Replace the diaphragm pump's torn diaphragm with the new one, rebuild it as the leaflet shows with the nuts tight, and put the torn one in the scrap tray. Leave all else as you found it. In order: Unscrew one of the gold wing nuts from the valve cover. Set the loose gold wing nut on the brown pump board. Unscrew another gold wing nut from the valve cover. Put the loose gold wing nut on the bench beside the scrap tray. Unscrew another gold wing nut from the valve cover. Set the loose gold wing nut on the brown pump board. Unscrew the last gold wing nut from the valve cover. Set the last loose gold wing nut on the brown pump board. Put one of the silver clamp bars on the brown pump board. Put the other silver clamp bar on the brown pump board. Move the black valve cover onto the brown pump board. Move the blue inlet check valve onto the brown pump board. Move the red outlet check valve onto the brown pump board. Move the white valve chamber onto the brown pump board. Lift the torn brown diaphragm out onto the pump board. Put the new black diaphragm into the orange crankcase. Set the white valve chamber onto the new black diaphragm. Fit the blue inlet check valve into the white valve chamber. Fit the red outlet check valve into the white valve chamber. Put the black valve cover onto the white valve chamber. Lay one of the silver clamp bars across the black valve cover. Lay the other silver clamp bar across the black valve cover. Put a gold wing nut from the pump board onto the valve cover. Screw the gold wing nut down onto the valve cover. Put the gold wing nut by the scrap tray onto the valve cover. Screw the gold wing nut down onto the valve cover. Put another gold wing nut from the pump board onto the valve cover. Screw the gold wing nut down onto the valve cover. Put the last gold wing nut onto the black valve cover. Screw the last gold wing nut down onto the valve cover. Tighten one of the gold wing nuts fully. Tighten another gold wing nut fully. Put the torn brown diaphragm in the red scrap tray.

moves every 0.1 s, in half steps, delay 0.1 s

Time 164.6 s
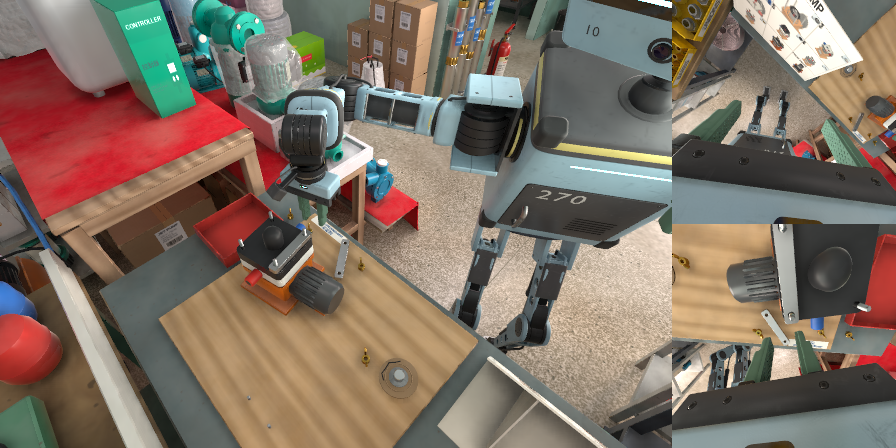C548 R487644385499600500411499545030e504610460 L604576310500600501404500529110e672557321

R547590540499482498500
R536604528501482498500
R524606519500482500500e518502524
R516606510498482499500e509504511
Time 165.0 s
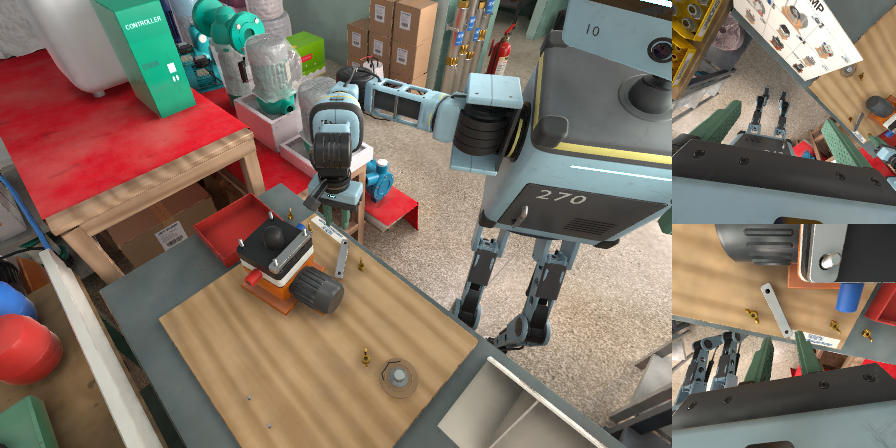C548 R497663393500600501405500532030e510610469 L604576310500600501404500529110e672557321

R509600506498482499500e501500502
R505580503498482499500e496500493
R504558501498482499500e494502490
R502530501
